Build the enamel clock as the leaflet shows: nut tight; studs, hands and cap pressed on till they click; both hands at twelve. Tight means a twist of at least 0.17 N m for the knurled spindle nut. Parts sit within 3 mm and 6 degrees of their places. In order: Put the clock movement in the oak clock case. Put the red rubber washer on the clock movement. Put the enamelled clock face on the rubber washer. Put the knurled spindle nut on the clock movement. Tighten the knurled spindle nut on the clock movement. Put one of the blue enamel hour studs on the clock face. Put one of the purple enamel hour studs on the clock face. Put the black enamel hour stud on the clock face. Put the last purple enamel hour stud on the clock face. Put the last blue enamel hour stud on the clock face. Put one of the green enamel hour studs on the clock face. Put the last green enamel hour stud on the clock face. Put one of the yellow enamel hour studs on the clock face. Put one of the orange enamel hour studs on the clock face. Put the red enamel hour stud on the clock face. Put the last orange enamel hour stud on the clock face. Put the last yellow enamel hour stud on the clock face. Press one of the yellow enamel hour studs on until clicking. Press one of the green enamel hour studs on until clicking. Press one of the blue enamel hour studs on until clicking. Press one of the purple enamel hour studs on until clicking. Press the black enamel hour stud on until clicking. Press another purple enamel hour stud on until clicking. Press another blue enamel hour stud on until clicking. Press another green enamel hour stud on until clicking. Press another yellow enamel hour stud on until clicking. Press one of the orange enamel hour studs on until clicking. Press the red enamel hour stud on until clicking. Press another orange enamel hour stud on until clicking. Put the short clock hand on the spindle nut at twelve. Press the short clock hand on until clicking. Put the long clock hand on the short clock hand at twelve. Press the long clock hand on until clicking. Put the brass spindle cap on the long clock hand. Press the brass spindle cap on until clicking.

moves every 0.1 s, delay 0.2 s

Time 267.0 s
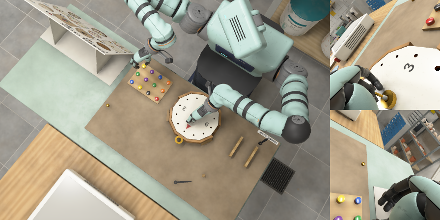C576 R481786366500600500403500475024t512521605i518557605m503558606e468750438 L539811316501600500580500561025t516486591i513433591m505464559e610733289

Lm500500501
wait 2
R502495500 L502496500
R502488501e500492498 L503488501499500501500e503496499
R503479502499500501500e501483500 L503479501e505488501
R503472502e502477500 L502472502e506481503
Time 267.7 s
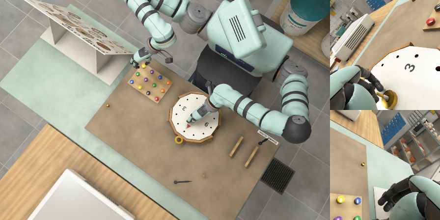C576 R481785366500600500403500475024t512521605i518557605m503558606e468750437 L539810316501600500580500561024t514486590i513435592m505464562e610733289

R503472502e502477499 L502472502e506482503
R501476500e502478499 L501476500e505483503
R500480498e501479498 L500481498e504484503
R500484498501500499500e501479499 L500485498e502486503
R500491498e501484499 L501491499501500500500e500492501
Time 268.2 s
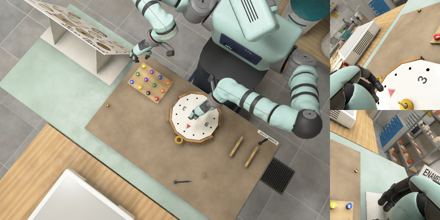C576 R482772367499600499403499475024t512521605i518557605m503558606e470738438 L540796317500600499580501561024t514486590i513435592m505464562e614723291

L501498500e499500499
hold
hold
hold
hold
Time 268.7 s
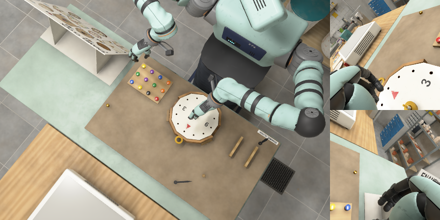C576 R481769366500600500403500475024t512521605i518557605m503558606e470732438 L539794316500600500579500561024t514486590i513435592m505464562e614719291

R507506501500510501500 L512497494500497500500
R511516500500521500500 L523497486500494500500
R515522498500527500500e496494464 L534496478500491500500
R516524497500530500500e500490460 L543494473500489500500
R516523498501531500500e501492460 L545493472500488500500
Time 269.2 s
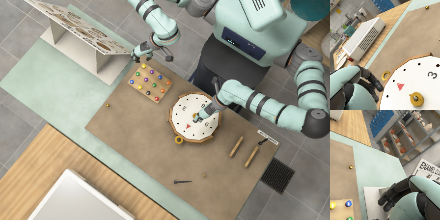C576 R485776366501600500400501501024t512521605i518557605m503558606e469731428 L548793310500600500574500567024t514486590i513435592m505464562e623718289

R515524500501531500500e503497460 L544494472500488499500
R514523500500531501500e503501463 L543493473499488499500
R514524500500531501500e502507466 L545493474499488499500
R514525499500531500500e502510470 L546492473500487499500
R513525499500531500500e501515475 L546492472500487499500
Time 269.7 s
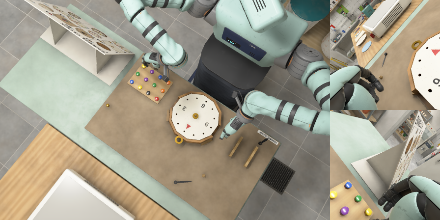C576 R492789365500600500415500552024t512521605i518557605m503558606e470729411 L569791296500600500559500581024t514486590i513435592m505464562e645718289

R514524498499531500500e499521479 L546493472500488499500
R514524498499530500500 L546494473500488499500
R513521499500527500500 L546496472499487499500
R510517500500522500500 L544497473499488499500
R505509501499512500500 L536496478500491499500
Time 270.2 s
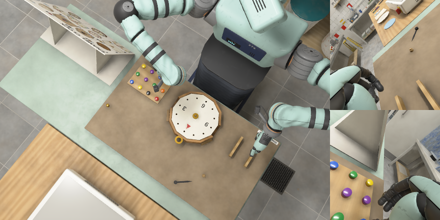C576 R499803363500600501457499590024t512521605i518557605m503558606e470739398 L594788281499600501539500592024t514486590i513435592m505464562e674725297

R502502501499504500500 L526495485500493499500
L513496493499496499500
L504498498
hold
hold
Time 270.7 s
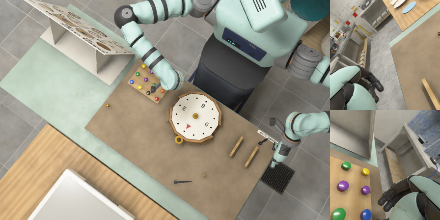C576 R501807363499600500472499596024t512521605i518557605m503558606e469747397 L608787272500600500527500596024t514486590i513435592m505464562e688733306

hold
hold
L499497502
hold
L499498502
hold
